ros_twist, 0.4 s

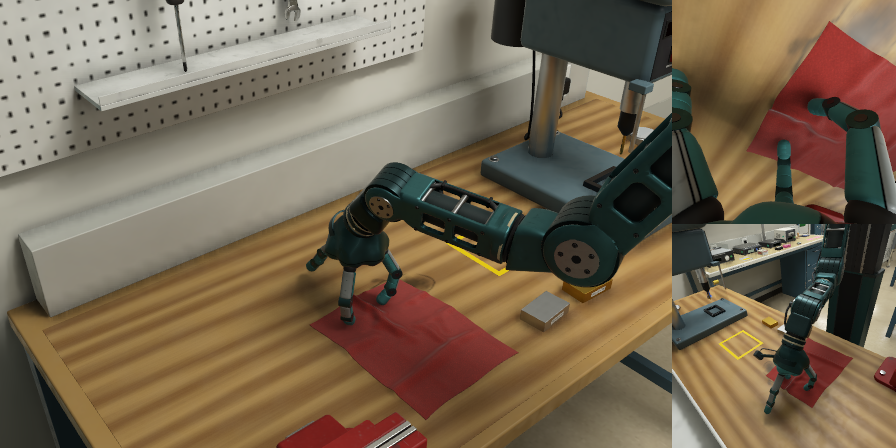R 541 151 18, 0 0 -100, -100 -8 0, 111, tips 0 -110 138, 35 20 152, -35 20 153. Camera -172 742 760, 66 -51 -54, -62 -79 -1

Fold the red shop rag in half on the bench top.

twist: {linear: {x: 0.000, y: 0.000, z: -0.007}, angular: {x: 0.00, y: 0.00, z: 0.00}}
gripper: {position: 0.110}
thumb: {thumb_x: 0.000, thumb_y: 0.000, thumb_z: 0.000}
index: {index_x: 0.000, index_y: 0.000, index_z: 0.000}
middle: {middle_x: 0.000, middle_y: 0.000, middle_z: 0.000}
